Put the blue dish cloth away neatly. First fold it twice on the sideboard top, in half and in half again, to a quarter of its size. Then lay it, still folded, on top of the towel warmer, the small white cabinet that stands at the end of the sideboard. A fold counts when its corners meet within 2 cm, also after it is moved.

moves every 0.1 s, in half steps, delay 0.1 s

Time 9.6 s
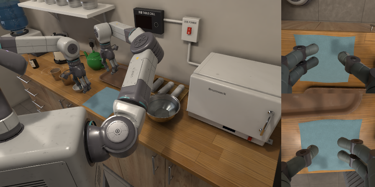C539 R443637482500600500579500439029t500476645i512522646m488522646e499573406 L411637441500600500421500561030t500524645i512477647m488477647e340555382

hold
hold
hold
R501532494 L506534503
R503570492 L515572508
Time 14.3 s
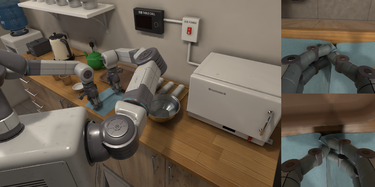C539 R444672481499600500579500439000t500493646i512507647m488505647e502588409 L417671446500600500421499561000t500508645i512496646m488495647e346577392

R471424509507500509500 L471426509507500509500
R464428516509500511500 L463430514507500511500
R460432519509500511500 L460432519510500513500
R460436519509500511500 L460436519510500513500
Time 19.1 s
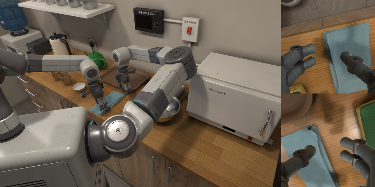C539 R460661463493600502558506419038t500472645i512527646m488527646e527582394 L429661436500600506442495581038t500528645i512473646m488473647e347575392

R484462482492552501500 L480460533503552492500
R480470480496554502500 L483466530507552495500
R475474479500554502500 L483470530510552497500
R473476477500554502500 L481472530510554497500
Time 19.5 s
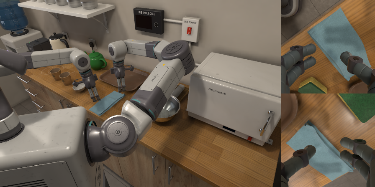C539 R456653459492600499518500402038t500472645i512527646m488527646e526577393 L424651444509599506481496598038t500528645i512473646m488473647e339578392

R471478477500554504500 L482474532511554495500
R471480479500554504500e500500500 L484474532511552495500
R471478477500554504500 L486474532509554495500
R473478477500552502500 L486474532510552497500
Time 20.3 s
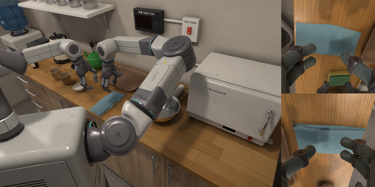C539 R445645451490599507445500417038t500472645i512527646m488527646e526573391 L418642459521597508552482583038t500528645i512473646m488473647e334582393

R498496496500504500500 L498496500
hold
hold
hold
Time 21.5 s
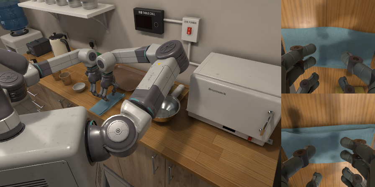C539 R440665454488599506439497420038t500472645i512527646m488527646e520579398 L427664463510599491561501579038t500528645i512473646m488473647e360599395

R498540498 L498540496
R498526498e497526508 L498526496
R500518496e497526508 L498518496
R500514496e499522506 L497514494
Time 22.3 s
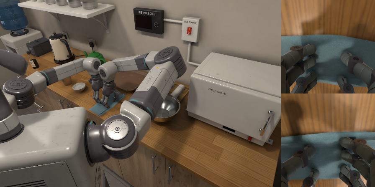C539 R439676454487599506440497420038t500472645i512527646m488527646e520586401 L427676462508599490561503579038t500528645i512474646m488473647e364606395

Rt500502500i500498500m500498500 Lt500497500i500501501m500503500
Rt500504500i500496500m500495500 Lt500495500i500504501m500505500
hold
Rt500504500m500495500 Lt500495500i500505500m500505500
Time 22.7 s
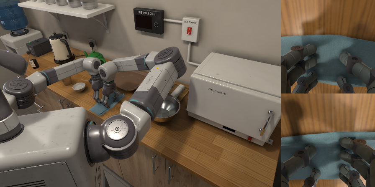C539 R439676454487599506440497420034t500474645i512526646m488524646e520586401 L427676462508599490561503579033t500525645i512475646m488476647e364606395

Rt500504500i500496500m500495500 L498502498t500495500i500505500m500505500
Rt500504500m500495500 Lt500495500i500505500m500505500
Rt500504500m500495500 Lt500495500m500505500
Rt500504501i500497501m500495500 Lt500495500i500504500m500505500
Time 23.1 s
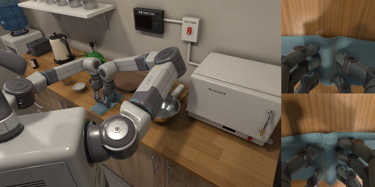C539 R439676454487599506440497420025t500479645i512523646m488518646e520586401 L427676462508599490561503579021t500519645i512479646m488482647e365606394

Rt500504501i500497501m500495500 Lt500495500i500504500m500505500
Rt500504500i500497501m500495500 Lt500495500m500505500
Rt500505500i500496500m500495500 Lt500495500i500504501m500505500
Rt500505500i500496500m500495500 Lt500495500m500505500
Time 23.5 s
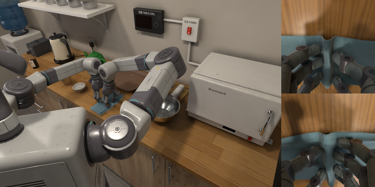C539 R439676454487599506440497420018t500483645i512521646m488513647e520586401 L427676462508599490561503579012t500514645i512482646m488487647e365606394

Rt500505500i500496500m500495500 Lt500495500i500503501m500505500
Rt500505500i500496500m500495500 Lt500495500i500504500m500505500
Rt500505500i500496501m500495500 Lt500495500i500504500m500506500
Rt500505500m500495500 Lt500495500i500504501m500506500
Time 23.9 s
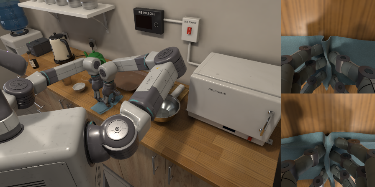C539 R439676454487599506440497420006t500489645i512517646m488507647e520586401 L427676462508599490561503579002t500508646i512487646m488492647e365606395

Rt500505500i500497501m500495500 Lt500494500i500504501m500507499
Rt500505500i500496501m500494500 Lt500498499i500504500m500508498
Rt500506500i500496501m500493499 Li500505500m500504498
Rt500501499i500495500 Li500506500
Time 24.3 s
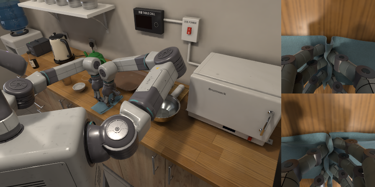C539 R439676454487599506440497420002t500492646i512514647m488506649e520586401 L427676462508599490561503579000t500508647i512489647m488493649e365606395

Ri500495500m500496498
Ri500494500 Lt500494498i500501499m500506498
Rm500496498 Lt500491496i500503498m500509496
Rt500503499i500499500m500495498
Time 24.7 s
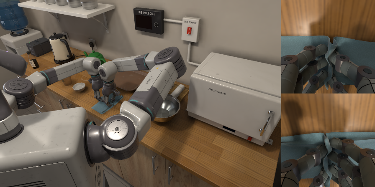C539 R439676453487599506440497420000t500490646i512509647m488505648e520586401 L427676462508599490561503579000t500508646i512491646m488493648e365606394

Rt500507498i500498499m500492497 Li500503499m500508497
Rt500508497
Lt500492497
Ri500497499m500491496
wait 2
R500478496503500496500 L498476496504500498500
R498452498507498493500 L494450497507496495500
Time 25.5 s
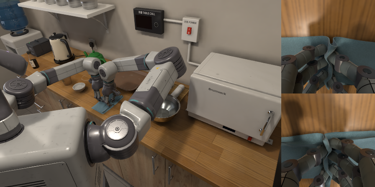C539 R439675454489599506440498420000t500491646i512509646m488505648e520586400 L428675462509599491561502579000t500508646i512490646m488493648e363605395

R488432501509490493500 L483430496509486493500
R482426502509478493500 L473424491509474493500e434442502
R475422507509464495500 L463422490511462495500e429436498
R469426512509458495500 L456426489509454495500
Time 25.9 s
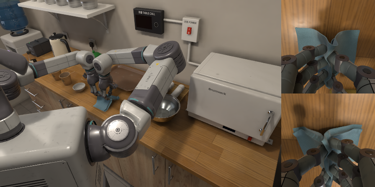C539 R436660455491599512453506412000t500491646i512509646m488505648e518579399 L423660462514599500546493588000t500508646i512490646m488493648e348592396

R469444514508454497500 L459442491507450495500
R470460516508452497500 L463458492506450497500
R472474515506452499500 L465472490504452500500
R470478516506452499500 L465476490506450499500
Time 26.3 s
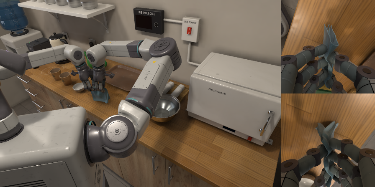C539 R429651459488598514487512402000t500491646i512509646m488505648e515578401 L415651461514598511511487599000t500508646i512490646m488493648e335582393

R469482514506454499500 L467482490506450499500
R469486514506452501500e476504515 L468486488506450499500
R469492514506452501500e476510515 L472492487504452502500
R469496514506452501500e478516515 L475496491504452502500
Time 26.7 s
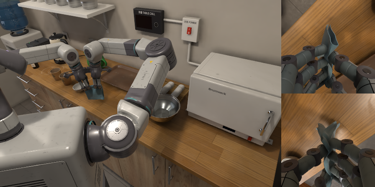C539 R424648462484598513518516403000t500491646i512509646m488505648e512578403 L409648459510598519478483596000t500508646i512491646m488493648e331577391

R472498515506454501500 L479498490504450502500
R470498516504452502500 L479500490504450502500
R469498514504450502500 L481498490502450502500
R469500512502452502500 L483500490500450500500
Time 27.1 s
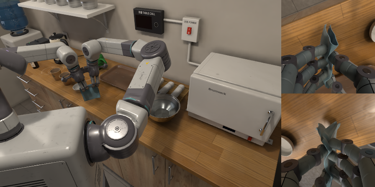C539 R417649466479597509551519416000t500491646i512509646m488505648e507581406 L404648458500597524445480581000t500508646i512491646m488493648e330571389

R469500512500452500500 L485498490500450500500
R471500511500454500500 L485500492500454500500
R483500506500470500500 L489500493500470500500
R494498501
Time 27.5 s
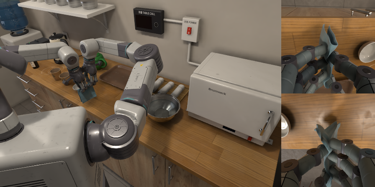C539 R411649468477597501576519438000t500491646i512509646m488505648e500586409 L401649457492597523421480558000t500508646i512491646m488493648e333568388

hold
hold
hold
R517514488502502502500 L514514484500502502500
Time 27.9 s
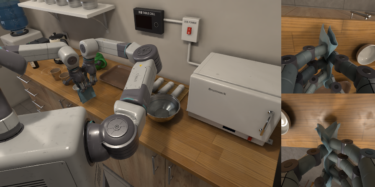C539 R410649468476597501577519439000t500491646i512509646m488505648e499586410 L401649457492597523420480556000t500508646i512491646m488493648e333568388

R533530476504502503500 L531530472502500504500
R543538471505502505500 L540538467503500506500
R543536469505502505500 L540538467503500506500e541506507
R541540469504502503500 L538540467503500506500
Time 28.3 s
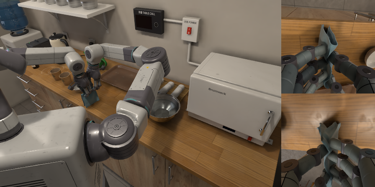C539 R418657463473596504576524440000t500491646i512509646m488505648e510589406 L409657451488596524420476555000t500508646i512491646m488493648e340569389

R539540471502502504500e544514481 L534538468504500503500
R537540471502502504500 L534540468504502503500
R537538471502502504500 L535540470502502504500
R537540471502502504500 L535542470502500504500
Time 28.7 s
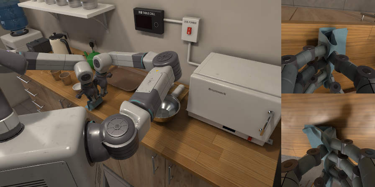C539 R425666457470595506575527440000t500491646i512509646m488505648e520592402 L416665446485595527421472554000t500508646i512491646m488493648e348571390

R535540474502502504500 L533540470
R529534476502502502500 L529534472500500502500
R524526481 L521528477
R514514486 L512516484500502500500
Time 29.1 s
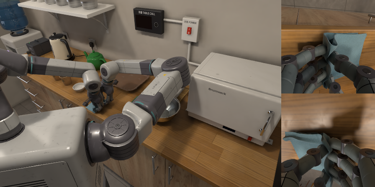C539 R431673453469595507574529440000t500491646i512509646m488505648e525595398 L422672441483595528421470553000t500508646i512491646m488493648e354573391

L503504492
R500498498
hold
hold
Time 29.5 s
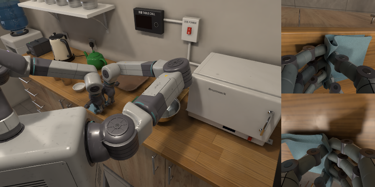C539 R432674452469595507575529440000t500491646i512509646m488505648e527596397 L423674440484595528421470554000t500508646i512491646m488493648e356574391

R502498498t500503498i500501500m500496498 Lt500499498i500498500m500502498
R504498498t500490500i500512501m500511500 L501498494t500519502i500480503m500481502
R503496496t500477500i500523501m500523499 L503498494t500535501i500467502m500460500
R503496494t500474500i500524500m500524499 L503496494t500539500i500462500m500463500
R507492489i500517500m500522499 L509492491t500531498i500467498m500469497
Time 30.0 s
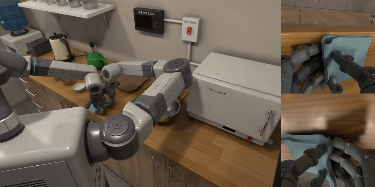C539 R433674452469595508574529440025t500478646i512523647m488518648e528596397 L424674440483595528421470554041t500530648i512474648m488471650e356574391

R514488484i500510500 L516492484i500470497m500479497
R522482481i500507500 L522486479i500474497m500489498
R524474479500502500500i500502500 L521480475500502500500i500480496m500496499
R518464484497512494500 L491468477499514492500i500494499
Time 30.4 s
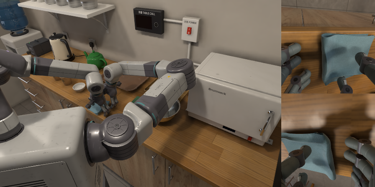C539 R437672449469595508574529440053t500464646i512536647m488534647e532595393 L427672437484595528421471554092t500553646i512442646m488447647e358573390

R507456489493528489500 L448456482496532480500i500506501
R493454495490538485500e476462515 L414450490493544473500i500509502
R485456496488540483500 L403454493491548471500i500508502
R484462498488544485500 L412464502493546477500
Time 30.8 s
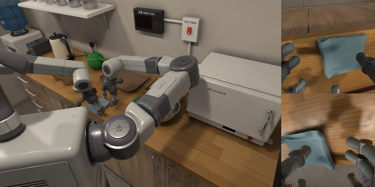C539 R438664447478597508561520424054t500464646i512536647m488535647e529588395 L416663434504597526434483573091t500553646i512444646m488447647e328569387

R482472500491550491500 L429478512494540485500
R480484500493552495500 L446490522495536493500
R474488499493554495500 L449496530497536494500
R468492500491554495500e453482526 L448500534497534494500
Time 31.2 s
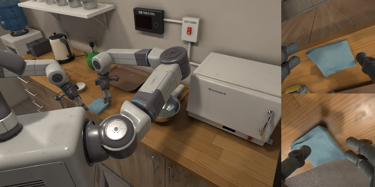C539 R435659447487599508534512407054t500464646i512536647m488535647e524585397 L403659437520596518454493589090t500554646i512447647m488447647e312575384

R462492501491554495500e450480524 L446502535497534494500
R462492501493556495500 L444502535497534492500
R464492500493554495500 L446502535497534492500
R466494498494554497500 L448502536497534494500
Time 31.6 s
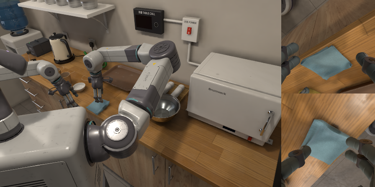C539 R428658448493600506495506400054t500464646i512536647m488535647e514580402 L392660444528595510478496597090t500554646i512447647m488447647e303585381

R466494498494556497500 L448500536497534494500
R468494500493554495500 L452500534497534494500
R466494502493554495500 L450502536497534494500
R474496501496540497500 L463500525500524496500
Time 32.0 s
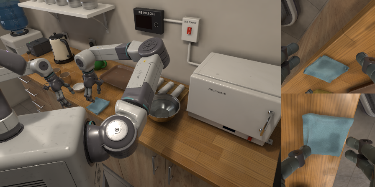C539 R419657448499600502451501413054t500464646i512536647m488535647e501578407 L379661453535594498506500600090t500554646i512447647m488447647e301594382

L483498510500512498500
R500496496500504500500
hold
R502496498
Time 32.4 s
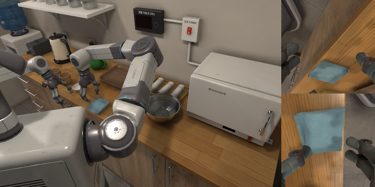C539 R417657448500600500440500420054t500464646i512536647m488535647e499578408 L376661456536593494515500599090t500554646i512447647m488447647e301595382

hold
hold
R502498500 L502498500
L504498500
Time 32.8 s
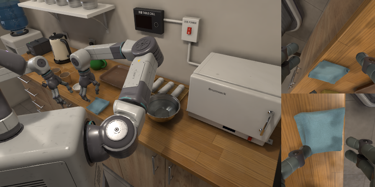C539 R417657449500600500440500420054t500464646i512536647m488535647e499578408 L376661456536593494515500599090t500554646i512447647m488447647e301595382

hold
hold
R500502498
R493524495498500502500
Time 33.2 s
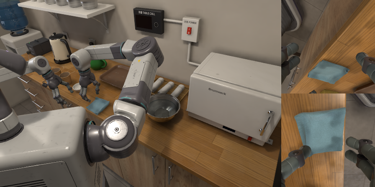C539 R417657449500600500440500420054t500464646i512536647m488535647e499578408 L376661456536593495515500599090t500554646i512447647m488447647e301595382

R487546490496500502500e485522510
R484558488496500502500e481528512
R484558488496500502500e481530512
R491550491498500502500
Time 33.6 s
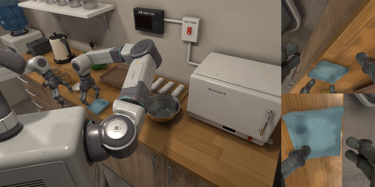C539 R414665447499600498440498420054t500464646i512536647m488535647e497582409 L376661456536593495515500599090t500554646i512447647m488447647e302595382

R493534495500500502500
R497526492
R497522490504500498500
R495516489515500490500
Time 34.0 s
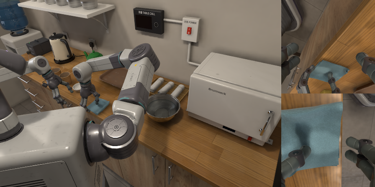C539 R413675446498600497440497420054t500464646i512536647m488535647e495586411 L376661456536593495515500599090t500554646i512447647m488447647e301595382

R492512487524500481500
R493514489530500478500
R495514491529500476500
R495514491529500476500t500502500
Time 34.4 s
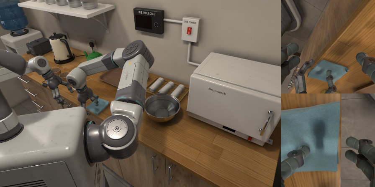C539 R412678445511598515441519422056t500462645i512535647m488535647e485580411 L376661456536593495514500599090t500554646i512447647m488447647e301595382

R495512491530500478500
R495512489532500478500t500503500
R495512489531500476500
R495512489529500476500t500504500
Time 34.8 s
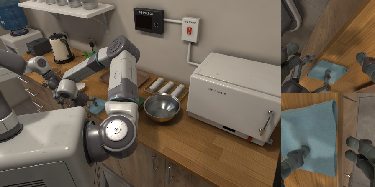C539 R411681444527589537446546429056t500462646i512535647m488535647e469575410 L376661456536593494515500599090t500554646i512447647m488447647e302595382

R495512489530500478500e425510493
R495512489530500478500e433528496
R495512489530500478500t500505500e433532494
R495510489531500476500e437546495
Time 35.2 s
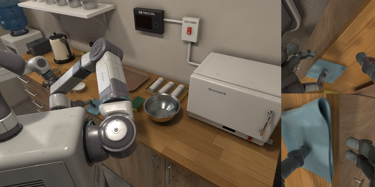C539 R410683442540575553455566440056t500462646i512535647m488535647e458577409 L376661456536593495515500599090t500554646i512447647m488447647e302595382

R495510489530500478500t500505499e449556498
R497502488522500483500t500505499e468548500
R499492490515500488500e480528498
R499490494e490516499
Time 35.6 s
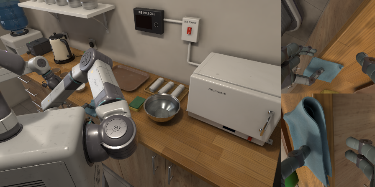C539 R409684441550556566466583455054t500464646i512535647m488535647e447586408 L376661456536593495515500599090t500554646i512447647m488447647e302595382

Rt500501500
R504496500502500500500t500498500
Rt500497501
Rt500497500
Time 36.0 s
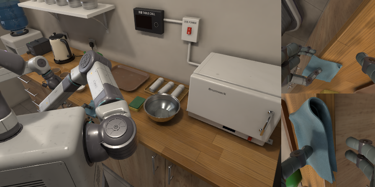C539 R408683440551552568469585458052t500466645i512535647m488535647e446588408 L376661456536593495515500599090t500554646i512447647m488447647e302595382

Rt500498500
hold
hold
R504498498
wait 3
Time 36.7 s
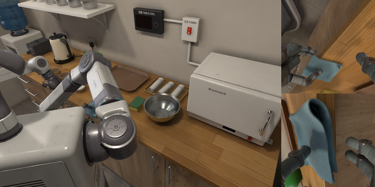C539 R409683440551552568469585458054t500464645i512535647m488535647e446588408 L376661456536593495515500599090t500554646i512447647m488447647e302595382

R502494498498500502500t500505500i500495500m500495500
R502490498
R502486498498500502500t500505500i500495500m500495500
R502488496t500505500i500495500m500494500
R502488496498500500500t500505500i500495500m500494500
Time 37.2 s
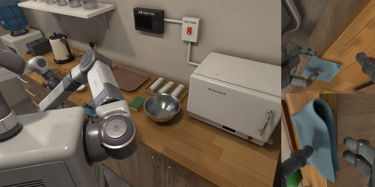C539 R409682440551554568468584457046t500468645i512531647m488531647e447586408 L376661456536593495515500599090t500554646i512447647m488447647e302595382

R500488496498500500500t500505500i500495500m500494500
R500488496498500502500t500505500i500495500m500494500
R500488496496500502500t500505500i500495500m500494500
R502488496t500505500i500495500m500494500
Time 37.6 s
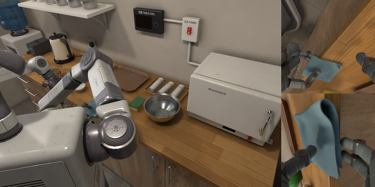C539 R408680440550555567467583456032t500475645i512525647m488523647e449584408 L376661456536593495515500599090t500554646i512447647m488447647e302595382

R502490496498500502500t500505500i500495500m500494500
R499490494t500505500i500495500m500494500
R499488494498500502500t500505500i500495500m500494500
R499488494t500505500i500495500m500494500
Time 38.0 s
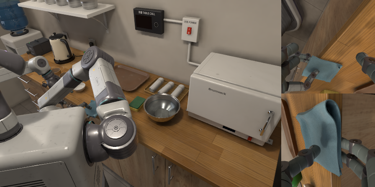C539 R408678439549557566466582454022t500480645i512520647m488517647e450583408 L376661456536593495515500599090t500554646i512447647m488447647e302595382

R500490496498500502500t500505500i500495500m500494500
R500492496t500505500i500495500m500494500
Rt500505500i500495500m500494500
Rt500505500i500495500m500494499
